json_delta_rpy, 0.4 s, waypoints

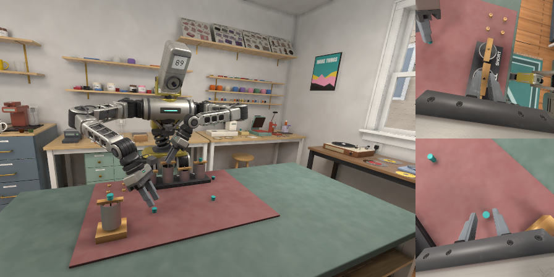R 569 -162 896, 25 43 -87, 86 -51 0, 34. L 371 -67 969, -1 -50 -86, -100 1 0, 15. Base. Camera 1201 -246 1269, -89 40 -22, 40 92 6

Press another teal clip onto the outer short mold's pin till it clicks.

{"right": {"position": {"x": 2.8, "y": 3.5, "z": -28.0}, "rotation": {"roll": 0.0, "pitch": -0.1, "yaw": 0.0}}, "left": {"position": {"x": -0.1, "y": 0.0, "z": -12.3}, "grip": 0.09}}
